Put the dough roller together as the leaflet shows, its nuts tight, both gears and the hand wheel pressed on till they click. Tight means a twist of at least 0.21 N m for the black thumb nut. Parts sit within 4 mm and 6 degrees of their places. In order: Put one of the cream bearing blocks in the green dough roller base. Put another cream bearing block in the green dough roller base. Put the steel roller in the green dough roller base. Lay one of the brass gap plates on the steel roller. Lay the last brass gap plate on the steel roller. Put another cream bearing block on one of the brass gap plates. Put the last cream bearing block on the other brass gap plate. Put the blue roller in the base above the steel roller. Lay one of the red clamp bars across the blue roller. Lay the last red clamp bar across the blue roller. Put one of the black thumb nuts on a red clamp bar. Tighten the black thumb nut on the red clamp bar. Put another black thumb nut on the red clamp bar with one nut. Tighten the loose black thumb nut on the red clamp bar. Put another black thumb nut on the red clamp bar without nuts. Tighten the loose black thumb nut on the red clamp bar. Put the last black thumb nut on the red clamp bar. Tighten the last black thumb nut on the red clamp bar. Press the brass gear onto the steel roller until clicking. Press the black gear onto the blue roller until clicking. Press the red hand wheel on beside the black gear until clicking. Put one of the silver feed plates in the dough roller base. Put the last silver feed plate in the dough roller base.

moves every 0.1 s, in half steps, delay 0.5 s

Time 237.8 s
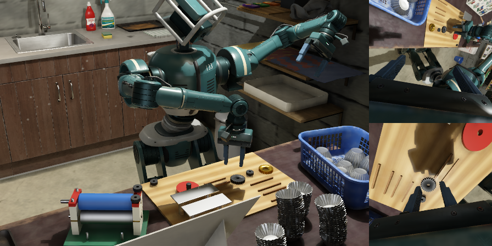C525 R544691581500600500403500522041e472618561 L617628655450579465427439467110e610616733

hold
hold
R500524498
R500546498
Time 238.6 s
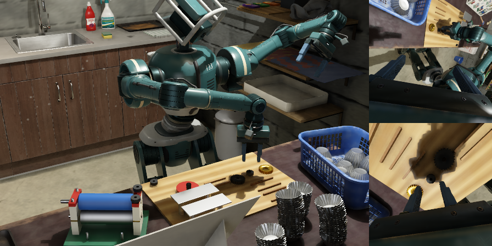C525 R560696595501600500400501507041e492622569 L617628655450579465427439468110e610616733

R500512500
hold
hold
hold
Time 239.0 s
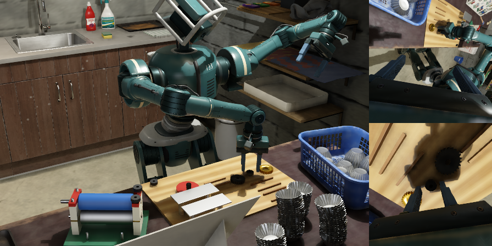C525 R560707595500600500400500507041e493628569 L617628655450579465427439468110e610616733

R500500500502500502460
R500500500500500502460
R500500500500500500460
hold
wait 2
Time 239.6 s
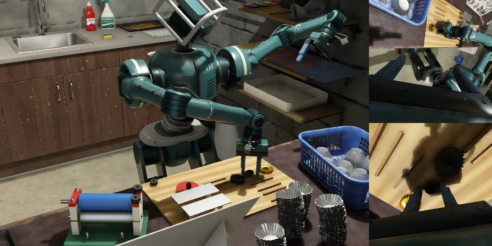C525 R560709595500600500400500507041e494630569 L617628655450579465427439468110e610616733

R500500500500500500466
hold
hold
hold
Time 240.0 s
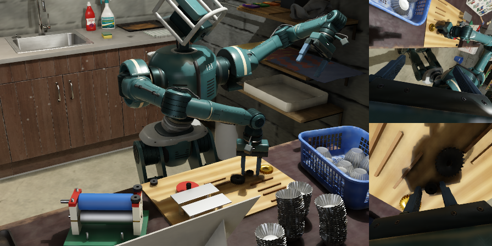C525 R560709595500600500400500507041e494630569 L617628655450579465427439468110e610616733

R500492500
R500476500
R500458500
R500444500
R500442500
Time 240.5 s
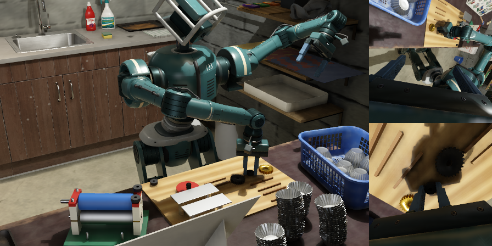C525 R560709595500600501400500507025e494630569 L617628655450579465427439468110e610616733

R500446500
R500460500
hold
R500496500
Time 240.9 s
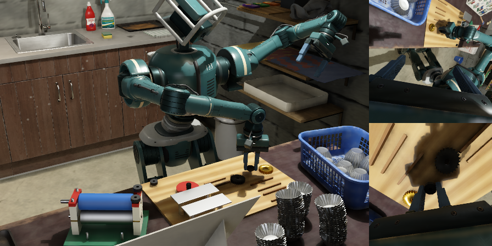C525 R560701595500600500400500507025e492626569 L617628655450579465427439468110e610616733

hold
hold
R470494482500484500500
R437488462500466500500
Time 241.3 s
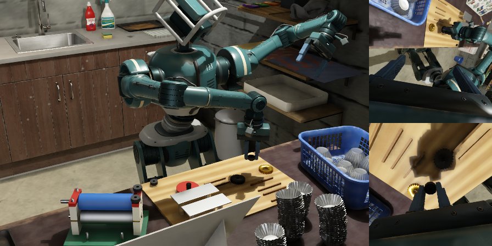C525 R560693595500600500400500507025e491621569 L617628655450579465427439468110e610616733

R409482445500452500500
R396480437500442500500
R391480434500436502500
R391480434500432502500
R390478432500426502500
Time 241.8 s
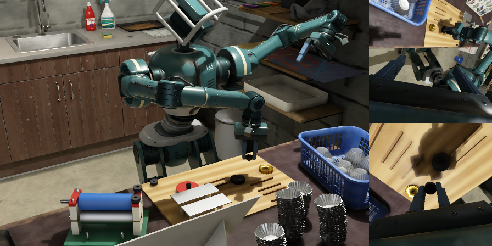C525 R555692593500600500400500499025e489621568 L618628656450579465428439468110e610616733

R390478432500422502500e377498498
R390478432500422500500
R391478434500420500500
R388478433500416502500
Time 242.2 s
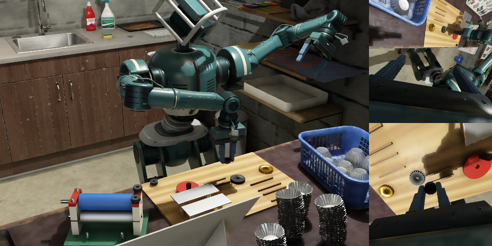C525 R531687578501600500413501451025e459619558 L617628655450579465428439468110e610616733

R391480434500416502500
R393480434500418500500
R390478432498416500500e415514542
R393478434498416500500e425508544
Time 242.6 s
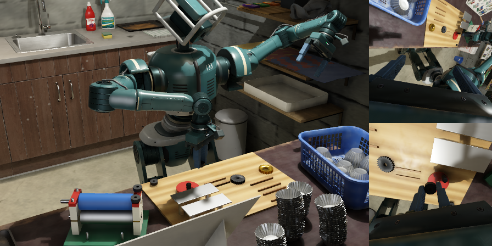C525 R507682563501600500454501411025e432620560 L617628655450579465428439468110e610616733

R393480434500416500500
R390480432500418502500
R390480432500420502500
R393480434500424500500
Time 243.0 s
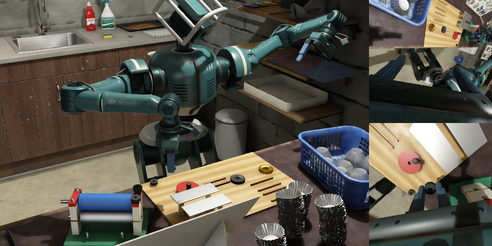C525 R486679551501600501507501400025e415624565 L617628655450579465428439468110e610616733

R393480434498426500500
R390484432498428500500
R391490434500434500500e490500510
R395498433500440500500e498496502
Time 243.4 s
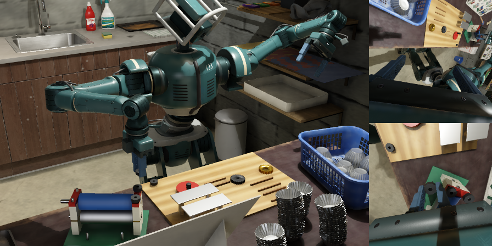C525 R463674536500600501563500422025e401626574 L617628655450579465428439468110e610616733

R404508440498448502500e504496497
R432524457498468502500
R462534473498486502500
R485526487
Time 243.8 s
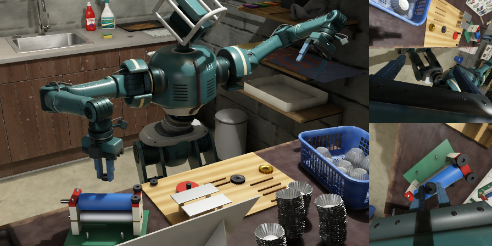C525 R439670522500600501594500465025e395629580 L617628655450579465428439468110e610616733

hold
hold
R500500500
hold
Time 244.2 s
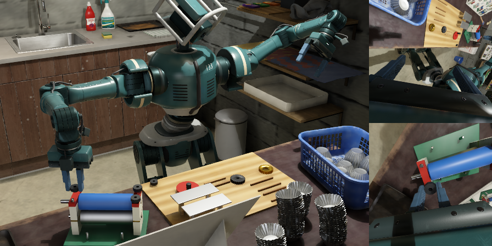C525 R422673512500600502600500494025e395629580 L617628655450579465427439468110e610616733

R500504498
R499508496
R500512498498500500500
R500512500
R500512500
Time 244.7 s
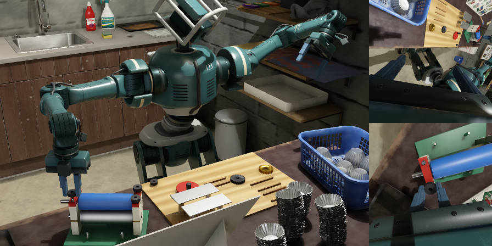C525 R421676511499600501600501496025e395629579 L617628655450579465427439468110e610616733

R500510500
hold
R500508500
hold
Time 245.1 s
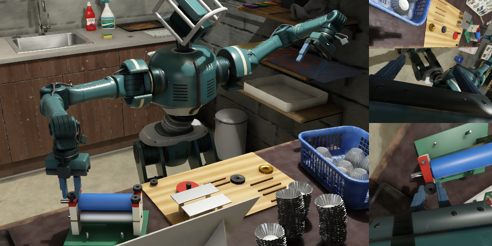C525 R420678510499600500600501496025e395630580 L617628655450579465427439468110e610616733

hold
R500508500502546498500
R498508500502594498500
R498508500500614500500
R498508500500616500500
R498508500500616498500
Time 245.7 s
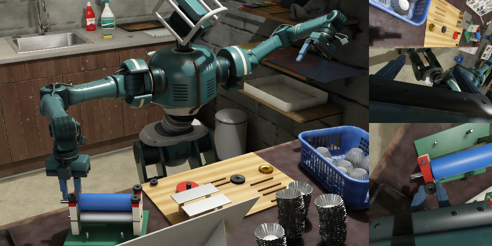C525 R420678510499600500600501496025e395630580 L617628656450579465428439468110e610616733

R498508502500616498500
R498508502502614498500e497496505
R498508502502616500500
R500508502502616500500
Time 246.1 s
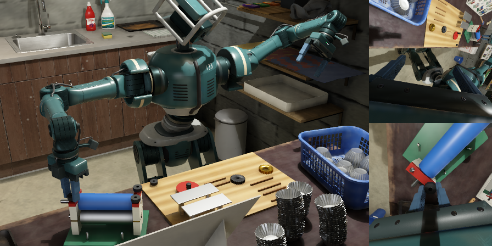C525 R420678510500600500570500429025e394631580 L617628656450579465427439468110e610616733

R501508504502616500500
R501508504502616500500
R501508504502614500500
R501508504502616498500
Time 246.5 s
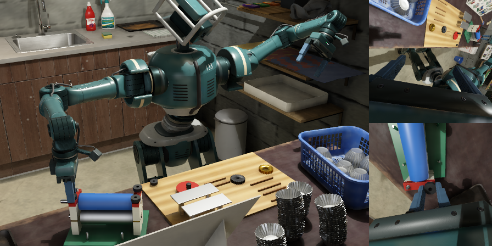C525 R420679511501600500504500400025e394630580 L617628656450579465427439468110e610616733

R503508504502616498500e498496502
R503508504502616498500
R502508502502616498500
R502508502502616498500
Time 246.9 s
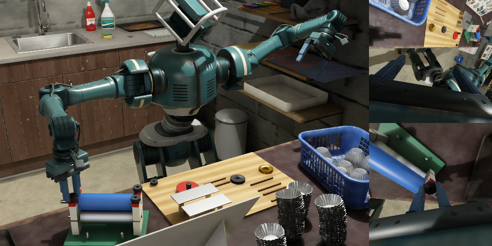C525 R420679511500600499428499431025e394631581 L617628655450579465427439468110e610616733

R504508501502616498500
R504508501502616498500
R504508499502616498500
R502508500502614498500e502496500
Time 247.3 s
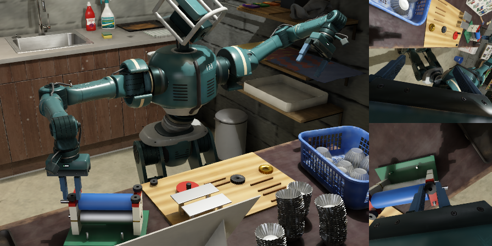C525 R420679511499600498400499508025e393630581 L617628655450579465428439468110e610616733

R502508500502614498500e500494502
R502508500500616498500
R502508498500616498500
R502508498502614498500
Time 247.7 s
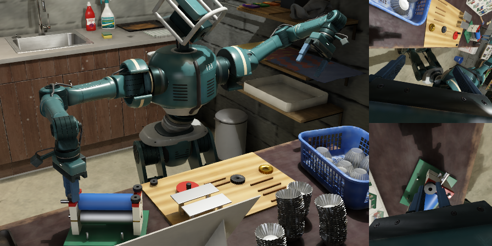C525 R421679511498600499450500586025e394631580 L617628656450579465427439468110e610616733

R502508498500606498500
R502508498500570498500
hold
hold
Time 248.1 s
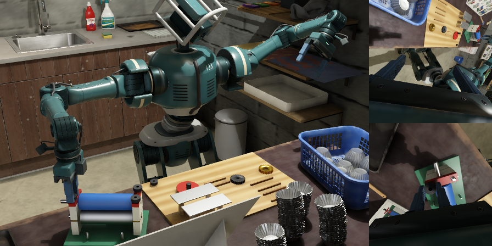C525 R421679511499600500521501598025e394630580 L617628656450579465427439468110e610616733

hold
R502508500500502498515
R502508500500502498509
hold
